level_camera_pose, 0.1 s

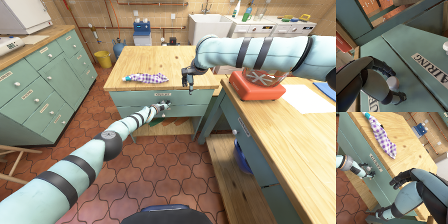R 95 325 421, 4 99 -13, -26 13 96, 58, tips 13 4 105, 18 74 105, 4 74 105. L -26 551 552, -7 34 94, -100 0 -7, 44, tips 13 -12 105, 17 -65 106, 4 -72 105. Base. Head -3 34. Camera 1244, 1 76 65, 100 -1 0
R524581355504599487474513596058t500500500i500500500m500500500 L493638388493534594400500493044t500500500i500500500m500500500 B500500500 E500500

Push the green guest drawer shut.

L493637389491535593400500491062t500506500i500493500m497478500 E500501
